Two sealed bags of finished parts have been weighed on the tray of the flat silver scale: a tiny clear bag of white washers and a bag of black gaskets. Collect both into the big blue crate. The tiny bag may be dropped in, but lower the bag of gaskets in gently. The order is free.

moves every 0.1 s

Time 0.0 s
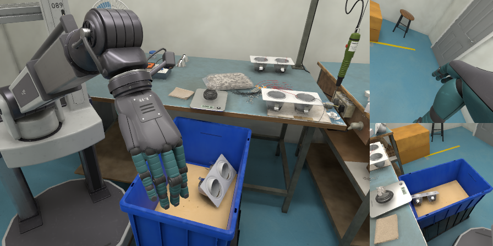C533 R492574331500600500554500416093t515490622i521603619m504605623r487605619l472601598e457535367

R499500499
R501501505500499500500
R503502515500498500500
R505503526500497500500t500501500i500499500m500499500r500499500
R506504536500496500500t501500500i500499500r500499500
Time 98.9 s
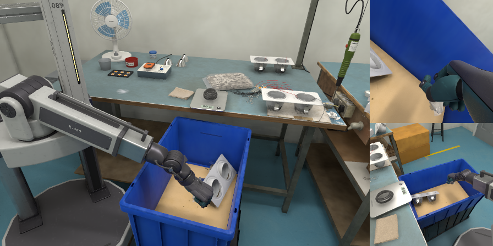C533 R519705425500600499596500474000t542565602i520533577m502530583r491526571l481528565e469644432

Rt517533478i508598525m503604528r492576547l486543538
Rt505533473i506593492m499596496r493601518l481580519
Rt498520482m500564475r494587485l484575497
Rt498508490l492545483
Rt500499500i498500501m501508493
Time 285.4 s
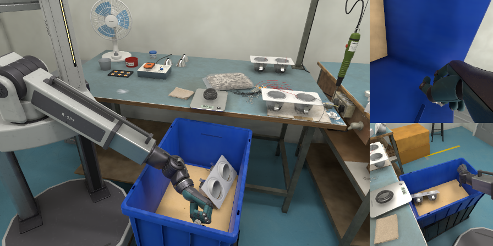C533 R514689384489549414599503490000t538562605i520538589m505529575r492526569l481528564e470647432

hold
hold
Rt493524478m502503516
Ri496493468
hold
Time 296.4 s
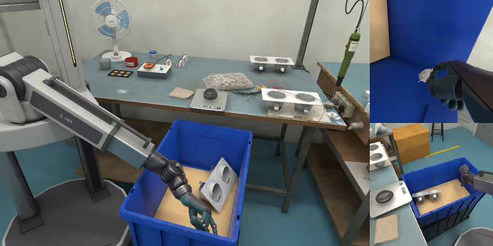C533 R512691379489549414599503490000t533578594i529610615m505529575r492526570l481529563e469648428

hold
hold
hold
hold
hold
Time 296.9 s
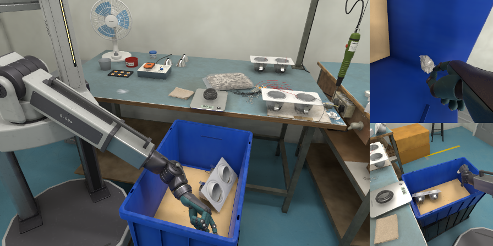C533 R512691379489549414599503490000t533578594i529611615m505529575r492526570l481529563e469648428

hold
hold
hold
hold
hold
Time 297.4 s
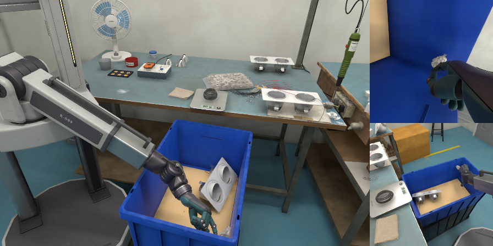C533 R512691379489549414599503490000t533578594i529611615m505529575r492526570l481529563e469648428

hold
Ri500499500
hold
hold
hold
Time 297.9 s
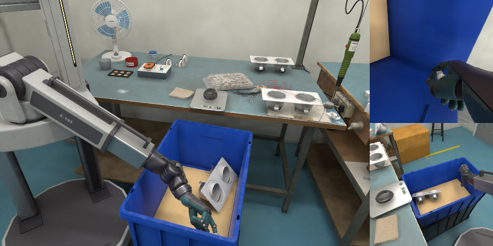C533 R512691379489549414599503490000t533578594i529610615m505529575r492526570l481529563e469648428

hold
hold
hold
Ri500501500
hold
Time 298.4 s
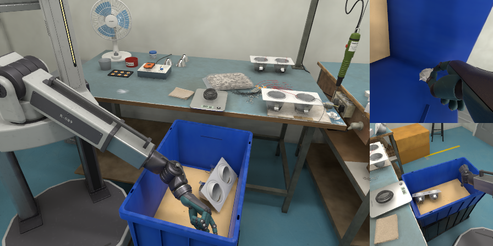C533 R512691379489549414599503490000t533578594i529610615m505529575r492526570l481529563e469648428

hold
hold
hold
hold
hold
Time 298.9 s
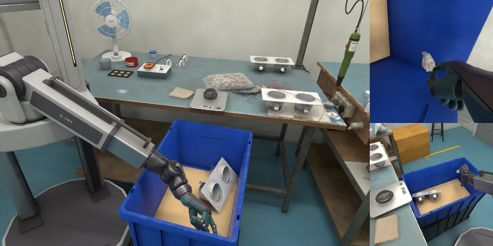C533 R512691379489549414599503490000t533578594i529610615m505529575r492526570l481529563e469648428

R501499503
R502499508
R504499513501500500500
R505498517503500499500
R505497518509501498500
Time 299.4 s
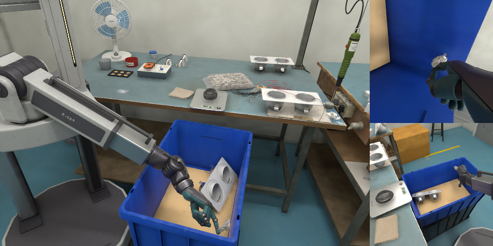C533 R514690386490552415599503489000t533578594i529610615m505529575r492526570l481529563e470647432

R503497518515502497500
R502497518518502497500
R501499518519502497500
R500500517519502496500
R499500517519502496500
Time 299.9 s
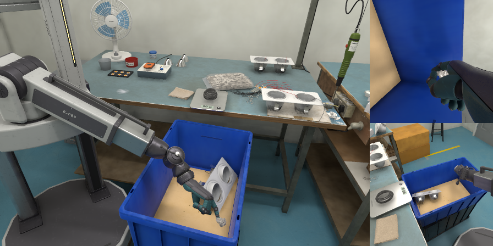C533 R515691397491577437599500486000t533578594i529611615m505529575r492526570l481529563e470638433

R499501517519502497500
R499501517519502497500
R498502516518502497500
R497502516518502496500
R497502516519502496500
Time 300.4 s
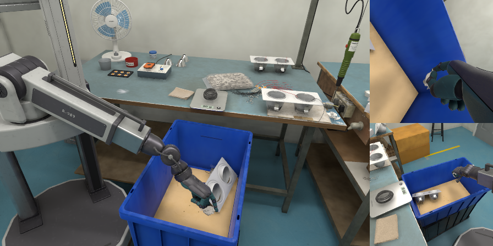C533 R514692408495594467598499482000t533578594i529610615m505529575r492526570l481529563e467633431

R498502517519502497500
R498503517519502497500
R498503516518502497500
R498502512515502497500
R499502508511502498500
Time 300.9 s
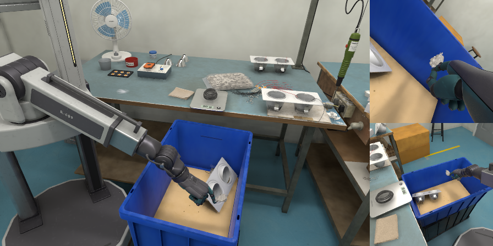C533 R514694418500600497598500478000t533578594i529610615m505529575r492526570l481529563e464632427

R499501504
R499500501502500500500
hold
hold
hold
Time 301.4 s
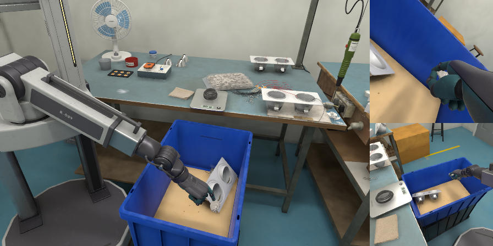C533 R514694419500600500597500478000t533578594i529611615m505529575r492526570l481529563e464632426

hold
hold
R500500499
Rt500496504i499499501
Rt498478519i495498502m500501502r500501500l500500501
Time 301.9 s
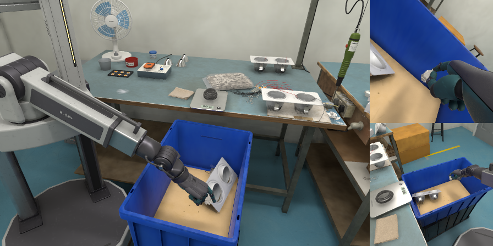C533 R514694419500600500597500478000t533576597i528610616m505529575r492526570l481529563e464632426

Rt493452528i492495503m501503507r500501502l501501502
Rt489433524i490494502m501505509r500502504l501502504
Rt487439511r500504507
Rt488457500i495498500m500504506l500503505
Rt492477497l500502504
